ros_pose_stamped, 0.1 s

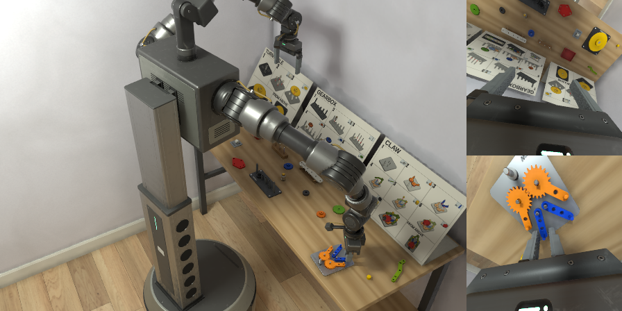R 252 -632 34, 0 0 -100, 71 71 0, 20. L 538 -13 460, 0 0 -100, 0 100 0, 110. Base. Camera -776 -1215 1449, 49 59 -64, 75 -66 -2
right_pose: {position: {x: 0.2524, y: -0.6316, z: 0.0336}, orientation: {x: -0.384, y: -0.923, z: 0.001, w: 0.001}}
right_gripper: {position: 0.0198}
left_pose: {position: {x: 0.5378, y: -0.0132, z: 0.4600}, orientation: {x: 0.000, y: -1.000, z: -0.001, w: 0.000}}
left_gripper: {position: 0.1100}
base: {forward: 0.0000, left: 0.0000, turn_left: 0.000}

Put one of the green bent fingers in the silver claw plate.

right_pose: {position: {x: 0.2559, y: -0.6152, z: 0.0622}, orientation: {x: -0.384, y: -0.923, z: 0.001, w: 0.001}}
left_pose: {position: {x: 0.5375, y: -0.0127, z: 0.4602}, orientation: {x: 0.000, y: -1.000, z: 0.000, w: 0.000}}
